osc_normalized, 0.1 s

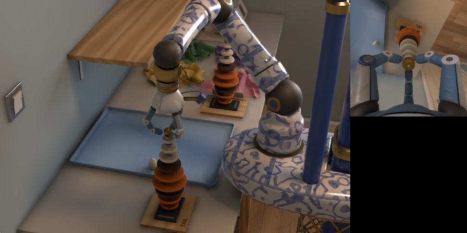R 342 257 295, 0 0 -100, 18 98 0, 32, tips 0 -24 133, 21 12 133, -21 12 133. Base. Camera -99 1492 1184, 27 -80 -54, -95 -32 -1

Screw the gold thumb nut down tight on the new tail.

[-0.003, 0.001, -0.001, -0.006, 0.004, 0.008, 0.71, 0.000, 0.000, 0.000, 0.000, 0.000, 0.000, 0.000, 0.000, 0.000, 0.000, 0.000, 0.000]
